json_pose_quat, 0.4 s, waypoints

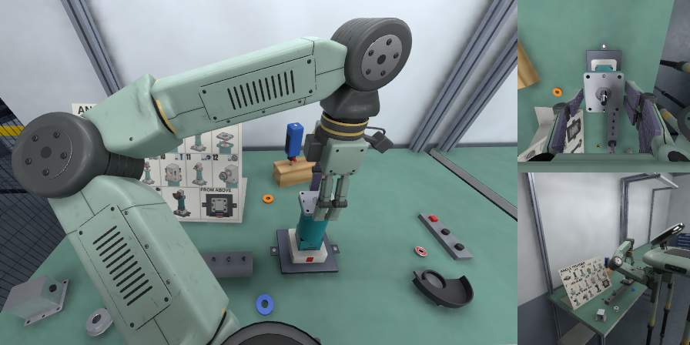R 518 -70 205, 0 0 -100, -98 -18 -1, 67. Base. Head 9 39. Camera 241 13 482, 77 12 -63, 15 -99 0
{"arm": {"position": [0.518, -0.070, 0.205], "rotation": [0.003, -0.768, 0.641, -0.001], "gripper": 0.067}, "base": [0.000, 0.000, 0.000], "head": [0.149, 0.679]}

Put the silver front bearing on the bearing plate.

{"arm": {"position": [0.518, -0.070, 0.217], "gripper": 0.074}}
